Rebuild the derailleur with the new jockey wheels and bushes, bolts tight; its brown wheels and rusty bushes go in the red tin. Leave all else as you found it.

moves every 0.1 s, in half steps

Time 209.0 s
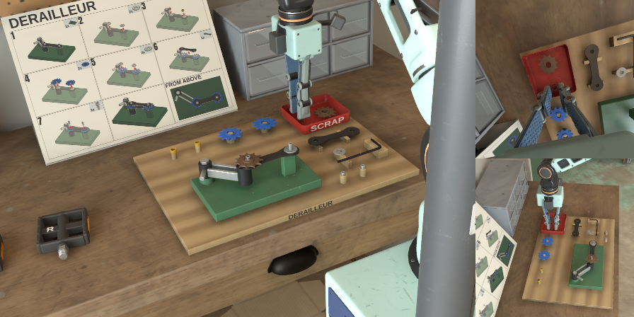C532 R517653542500600501541501409019e539542466

R478476491500500500506
R453484481
R429490472
R416494466
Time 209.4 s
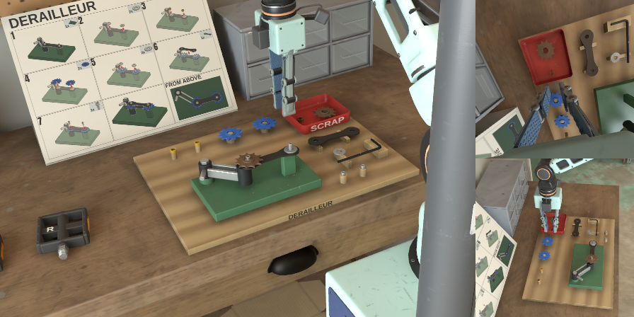C532 R507649538500600501541501409025e535540463

R413494465
R411496464
R411500464
R408506462e463514492
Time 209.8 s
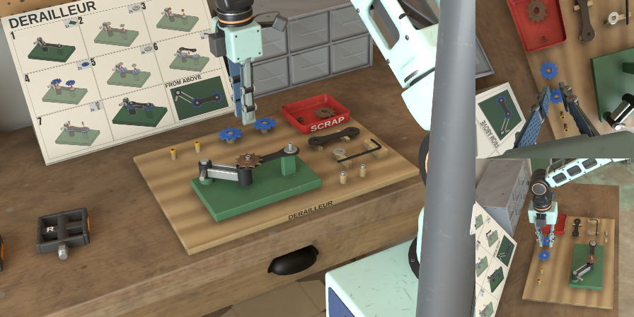C532 R487648530500600501541501409025e526541459

R413510465
R420510467
R431506472
R453506481
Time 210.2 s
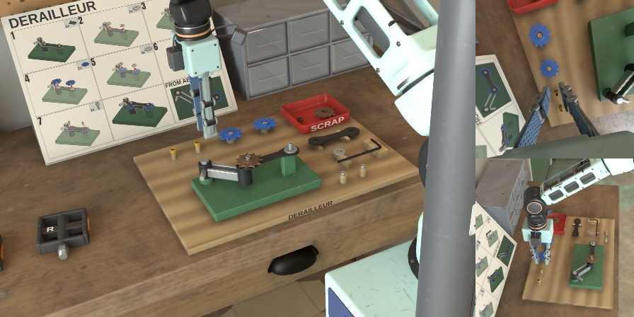C532 R470650522500600501541501409025e518545457

R473504490
R488502496
hold
hold
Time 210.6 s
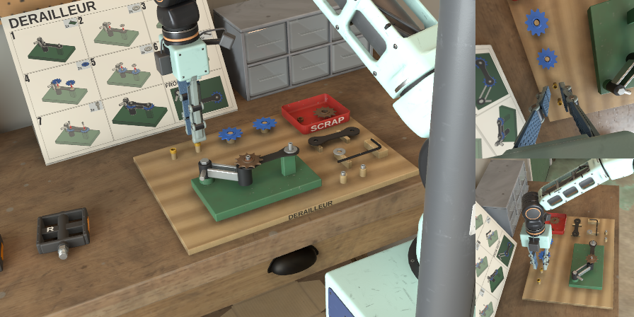C532 R466650521500600501541501409025e516546457

hold
hold
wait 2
R500510500
R500518500
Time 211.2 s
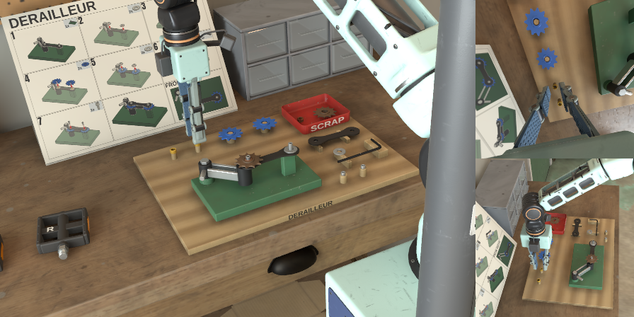C532 R466652521500600501541501409025e516546457

R500520500
R500516500
R500510500
R500504500
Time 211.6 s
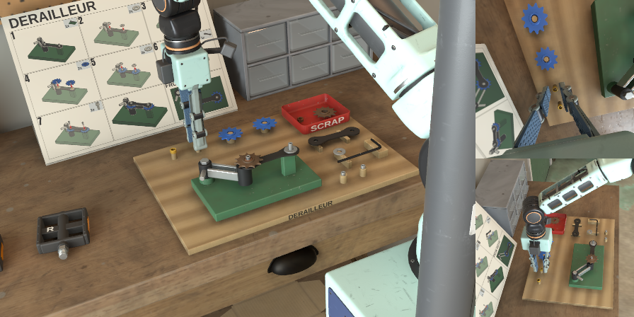C532 R466655521500600501541501409025e515547458

hold
R500502500500500500483
hold
R500500500
hold
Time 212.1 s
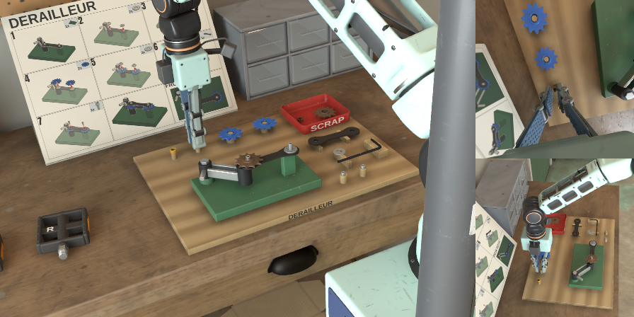C532 R466655521500600501541501409012e515547458

hold
hold
R500490500500500500496
R501480497
